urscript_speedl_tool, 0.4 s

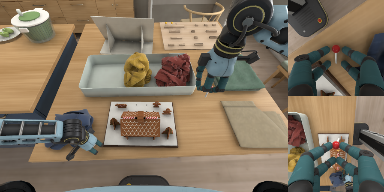R 197 337 275, 0 100 0, 0 0 -100, 12, tips 19 -14 131, 19 14 130, -19 7 128, -19 -7 129. L -246 672 176, 3 100 4, -86 0 51, 24, tips 19 20 130, 19 -20 130, -19 -19 130, -19 19 130. Base. Head 0 55. Camera 687, 0 82 57, 100 0 0

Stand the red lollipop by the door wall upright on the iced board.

speedl(in_tool([0.000, 0.000, 0.000, 0.00, 0.00, 0.00]), a=5) # right
rq_move(255) # right
set_thumb([0.000, 0.000, 0.000]) # right
set_index([0.000, 0.000, 0.000]) # right
set_middle([0.000, 0.000, 0.000]) # right
set_ring([0.000, 0.000, 0.000]) # right
speedl(in_tool([0.000, 0.000, 0.000, 0.00, 0.00, 0.00]), a=5) # left
rq_move(184) # left
set_thumb([-0.001, -0.008, -0.001]) # left
set_index([0.000, 0.018, -0.001]) # left
set_middle([0.000, 0.012, -0.002]) # left
set_ring([0.000, -0.011, -0.003]) # left
set_base([0.000, 0.000, 0.000])
set_head([0.00, 0.00])
